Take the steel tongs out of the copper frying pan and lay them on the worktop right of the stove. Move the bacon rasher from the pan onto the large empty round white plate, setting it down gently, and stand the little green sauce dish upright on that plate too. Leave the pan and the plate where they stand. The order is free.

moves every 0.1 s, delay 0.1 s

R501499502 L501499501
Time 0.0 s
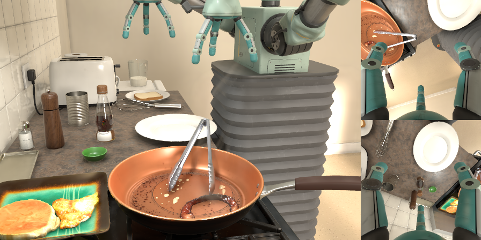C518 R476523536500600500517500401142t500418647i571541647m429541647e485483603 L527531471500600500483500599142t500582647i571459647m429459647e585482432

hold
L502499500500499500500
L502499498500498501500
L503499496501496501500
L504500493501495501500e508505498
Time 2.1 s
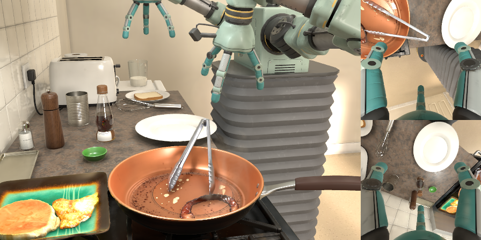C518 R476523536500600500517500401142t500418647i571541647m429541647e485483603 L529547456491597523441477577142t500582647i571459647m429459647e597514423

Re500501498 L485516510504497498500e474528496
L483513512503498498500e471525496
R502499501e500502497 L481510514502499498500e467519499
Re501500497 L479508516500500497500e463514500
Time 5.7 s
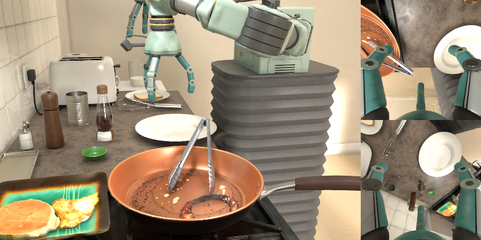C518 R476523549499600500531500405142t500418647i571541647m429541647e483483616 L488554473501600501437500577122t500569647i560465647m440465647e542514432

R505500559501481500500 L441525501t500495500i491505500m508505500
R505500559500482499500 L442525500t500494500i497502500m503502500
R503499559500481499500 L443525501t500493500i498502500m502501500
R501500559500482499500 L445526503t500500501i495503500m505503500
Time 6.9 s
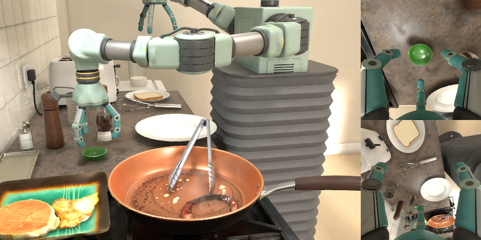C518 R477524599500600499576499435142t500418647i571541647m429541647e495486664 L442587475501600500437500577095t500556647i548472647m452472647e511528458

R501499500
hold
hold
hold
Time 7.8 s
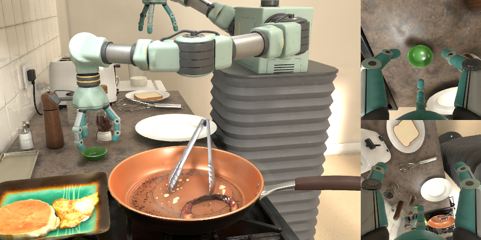C518 R477524599500600499576500435142t500418647i571541647m429541647e495485664 L442588475500600500437500577095t500556647i548472647m452472647e511529458

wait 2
L503506500
L503514499
R502499500 L503520499
L502520499e499519505
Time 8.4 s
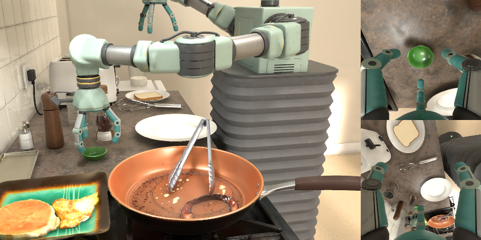C518 R477524599500600499576500435142t500418647i571541647m429541647e495485664 L442590474500600500437500577095t500556647i548472647m452472647e511530458

L502517500e498515505
L502514499e498512505
L501507499
hold
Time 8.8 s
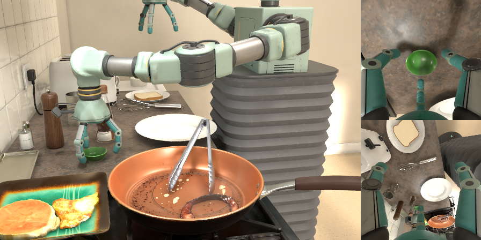C518 R477524599500600499576500435142t500418647i571541647m429541647e495485664 L442597474501600500437500577095t500556647i548472647m452472647e512535458

hold
hold
Lt500491500i493504500m507504500
Lt500487500i490506500m510506500
Li490506500m510506500
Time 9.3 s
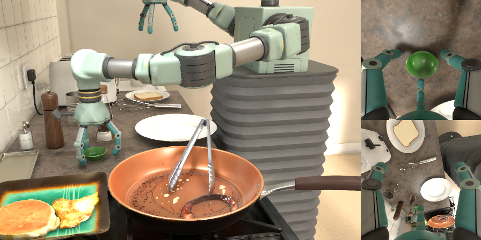C518 R477524599500600499576500435142t500418647i571541647m429541647e495485664 L442598474501600500437500577087t500551647i545474647m455474647e512536458

Lt500489500i490506500m510506500
Lt500488500i490506500m510506500
Lt500488500i489506500m511506500
Lt500495500i495503500m505503500
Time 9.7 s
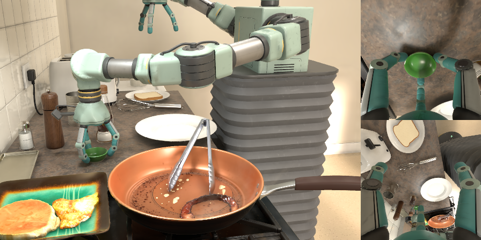C518 R477524599500600499576500435142t500418647i571541647m429541647e495485664 L442598474501600500437500577061t500537647i534481647m466480647e512536458

Lt500496498i494504498m506504498
Lt500492497i489507496m512507496
Lt500489496i485509494m515509494
Li486508495m514508495
hold
Li486507496
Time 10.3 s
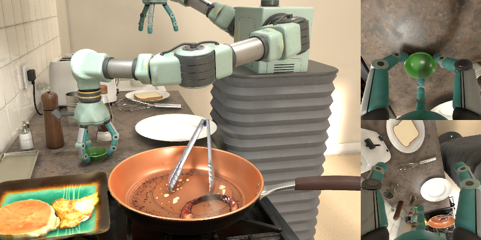C518 R477524599500600499576500435142t500418647i571541647m429541647e495485664 L442598474501600500437500577058t500536646i532482646m468481646e512536458

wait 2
L501485500
L501471500
L502462500
L503466500
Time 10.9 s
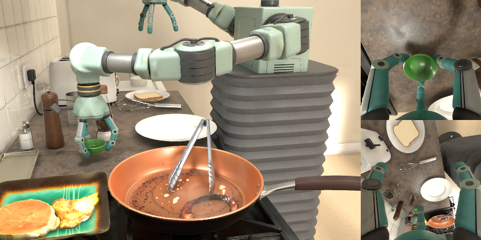C518 R477524599500600499576500435142t500418647i571541647m429541647e495485664 L442593474500600500437500577054t500535646i531482646m469483646e512533458

L503478500
hold
hold
hold
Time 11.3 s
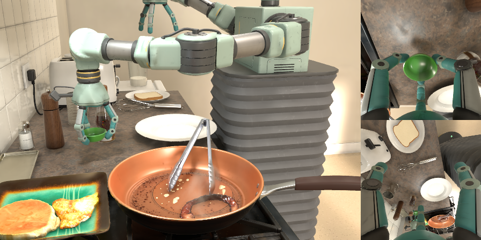C518 R477524599500600499576500435142t500418647i571541647m429541647e495485664 L443586473500600500437500577054t500534646i531482646m469483646e512528457

hold
L515497507
L530496514
L547495522
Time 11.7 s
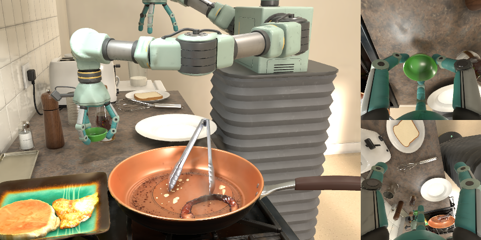C518 R477524599500600499576500435142t500418647i571541647m429541647e495485664 L445586475501600500437500577054t500535646i531482646m469483646e512528456

L555495526i488507496m512505497
L559494529e524508477
L559493530
L558495533
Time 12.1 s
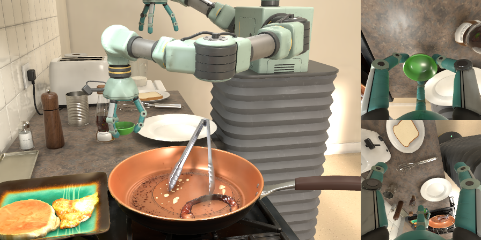C518 R478524599500600499576500435142t500418647i571541647m429541647e495485664 L464584484500600500437500577054t500534646i531482646m470483646e522529446

L556497538
L553501543
L551503546
L550505548
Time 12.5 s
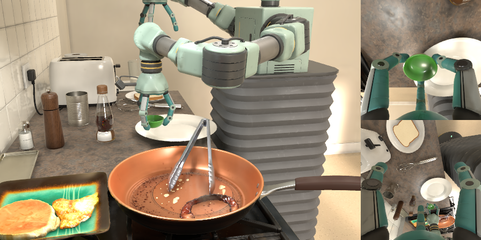C518 R477524599500600499576500435142t500418647i571541647m429541647e495485664 L483584497500600500437500577054t500534646i531482646m470483646e527532442

L550506548
L545507543e483519519
L537510536e484521520
L523518523
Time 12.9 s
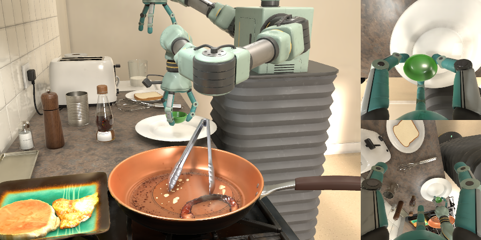C518 R477524599500600499576500435142t500418647i571541647m429541647e495485664 L500586514500600500437500577054t500534646i531482646m470482646e522537447

L511526512
L503525504
L501519501
L500511499
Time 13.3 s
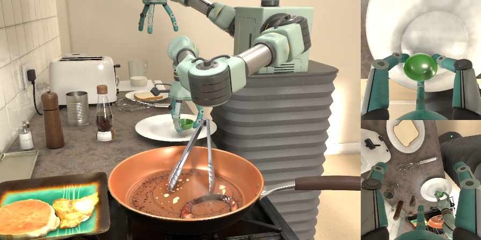C518 R477524599500600499576500435142t500418647i571541647m429541647e495485664 L504595518501600500436500577054t500534646i531482646m470483646e520545451

L501508498
hold
hold
L501499500
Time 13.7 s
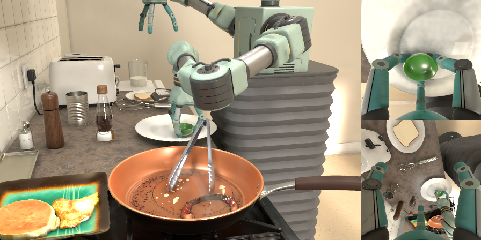C518 R477524599500600499576500435142t500418647i571541647m429541647e495485664 L504598518501600500437500577054t500534646i531482646m470483646e521547451

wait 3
Lt500494499i491506498m509504498
Lt500498499i497502499m503501499
Lt500501500i501500500m499500500
Lt500502500i502499500m498499500
Lt500503500i502498500m497498500
Lt500504500i503498500m497498500
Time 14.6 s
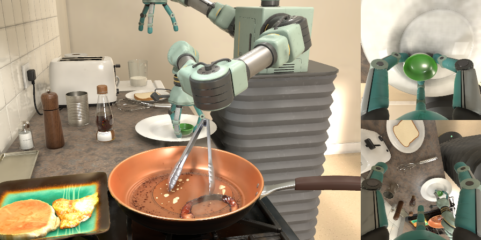C518 R477524599500600499576500435142t500418647i571541647m429541647e495485664 L504598518501600500437500577058t500537646i533481646m468482646e521547451

Lt500510500i508495500m492495500
hold
Lm494497501
Lt500503501m497498501
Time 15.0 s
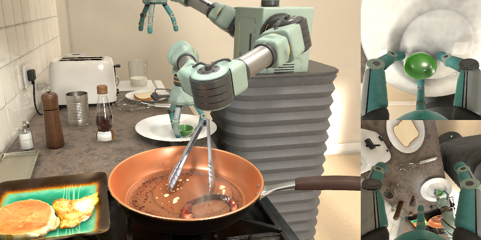C518 R477524599500600499576500435142t500418647i571541647m429541647e495485664 L504598518501600500437500577076t500546646i540477646m461477646e521547451

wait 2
L501496500
L502483499
L502467499
L501453499
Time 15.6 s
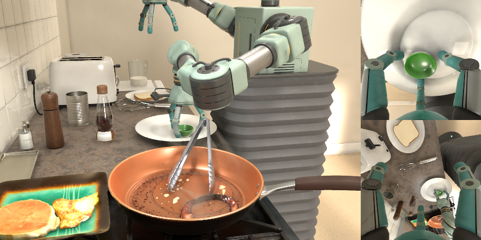C518 R477524599500600499576500435142t500418647i571541647m429541647e495485664 L504596518501600500437500577080t500548647i541476646m459476647e521546451

L501446499
L500443494
L499445485500499500500e504466491
L497454470503495498500
